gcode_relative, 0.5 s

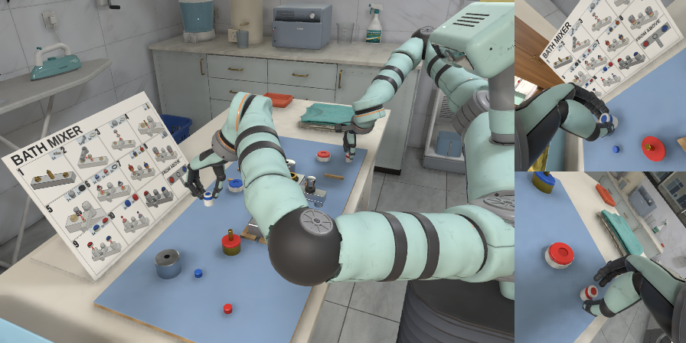R 433 -315 44, 0 0 -100, 39 -92 0, 34, tips 13 16 104, 20 63 105, 5 63 105. L 626 200 163, 0 0 -100, -97 -22 0, 14, tips 13 -27 104, 20 -53 105, 6 -53 105. Base. Camera 264 759 587, 36 -79 -50, -92 -40 -3

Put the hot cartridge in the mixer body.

T1 G91 G1 X0.5 Y-0.1 Z-4.1 A0.0 B0.0 C0.0 S23.6
T1 M100 (thumb) 0.0 5.3 -0.4
T1 M100 (index) -0.1 -3.1 -0.5
T1 M100 (middle) -0.1 -4.4 -0.2
T2 G91 G1 X0.0 Y0.0 Z0.0 A0.0 B0.0 C0.0 S0.0
